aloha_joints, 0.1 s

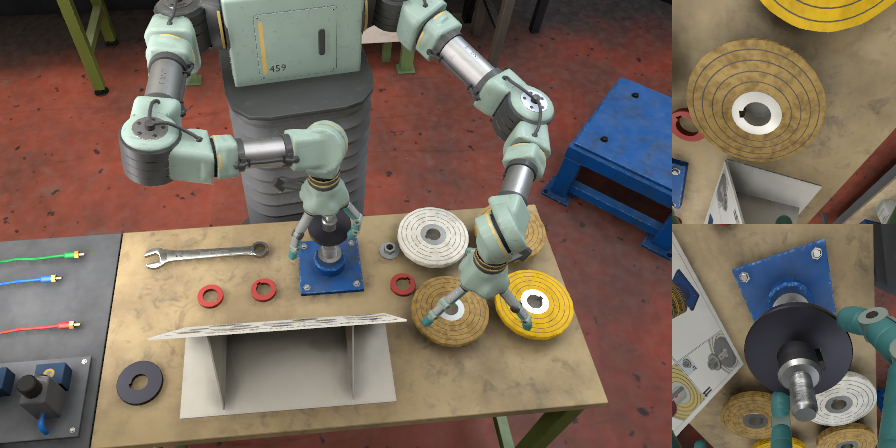R joints 95 15 -100 111 -117 95 120, 406 -2 969, -1 1 -100, -59 80 1, 118, tips 0 -93 138, 48 26 147, -48 24 146. L joints 76 33 -78 70 -137 109 46, 600 258 905, 0 0 -100, 70 71 -1, 142, tips 0 109 127, 96 -55 129, -95 -55 129. Torso joints 403. Base. Camera 1102 -131 1936, -58 13 -80, 21 98 0
[1.324, 0.584, -1.368, 1.222, -2.393, 1.895, 0.805, 1.00, 0.000, 0.109, 0.127, 0.096, -0.055, 0.129, -0.095, -0.055, 0.129, 1.662, 0.260, -1.749, 1.940, -2.038, 1.657, 2.103, 0.83, 0.000, -0.093, 0.138, 0.048, 0.026, 0.147, -0.048, 0.024, 0.146, 0.403, 0.000, 0.000, 0.000]

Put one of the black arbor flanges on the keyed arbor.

[1.324, 0.583, -1.369, 1.222, -2.393, 1.895, 0.805, 1.00, 0.000, 0.109, 0.128, 0.095, -0.055, 0.129, -0.095, -0.055, 0.129, 1.664, 0.266, -1.749, 1.940, -2.036, 1.659, 2.098, 0.74, 0.000, -0.096, 0.137, 0.021, 0.015, 0.142, -0.023, 0.017, 0.142, 0.403, 0.000, 0.000, 0.000]
